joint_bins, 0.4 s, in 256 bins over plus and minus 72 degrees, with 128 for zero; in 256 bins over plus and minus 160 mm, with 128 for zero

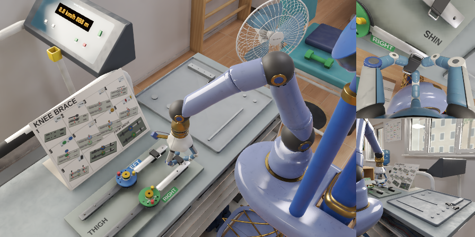R joints -54 20 -16 114 7 47 124, 368 262 101, 0 0 -100, 0 -100 0, 29, tips 0 -25 132, 18 11 132, -18 11 132. Torso joints 540. Base. Camera -133 875 1138, 44 -53 -72, -76 -65 1

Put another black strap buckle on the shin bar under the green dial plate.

127 129 129 127 128 128 130 24 128 128 128 128 128 128 128 128 128 128 128 128 128
